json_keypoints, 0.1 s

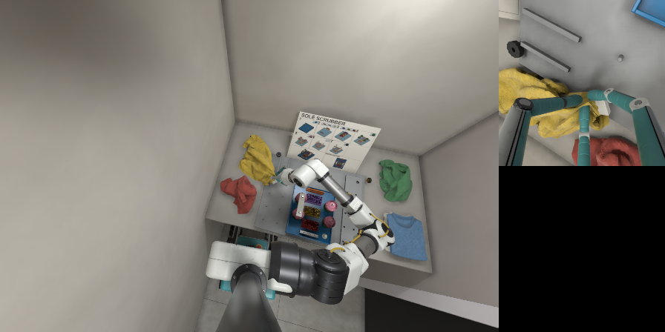R 466 -74 844, 30 34 -89, -95 24 -22, 7, tips 0 -6 199, 14 8 203, -4 7 197. Base. Camera 48 2 1901, 40 7 -92, 16 -99 0
{"arm": {"points": [430.0, -115.4, 950.6, 478.3, -77.6, 846.6, 453.1, -71.2, 840.7], "thumb": [0.0, -5.7, 198.7], "index": [14.0, 7.6, 202.8], "middle": [-3.7, 6.6, 197.2]}, "base": [0.0, 0.0, 0.000]}

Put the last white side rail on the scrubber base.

{"arm": {"points": [428.1, -114.8, 947.9, 476.0, -76.5, 844.2, 457.2, -71.7, 839.2], "thumb": [0.0, 0.3, 196.7], "index": [10.9, 8.1, 202.4], "middle": [2.6, -1.0, 194.2]}, "base": [0.0, -0.1, 0.000]}
